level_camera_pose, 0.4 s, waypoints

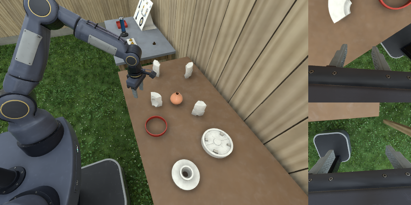R 2 426 -179, 0 100 0, 34 0 -94, 110. L -93 547 502, 0 100 0, -41 0 -91, 52. Base. Camera 681, -1 79 62, 100 2 0
R500606205500600500534500406110 L477637376500600500459500409052 B500500500

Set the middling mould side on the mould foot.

L499641380500600500451500413052
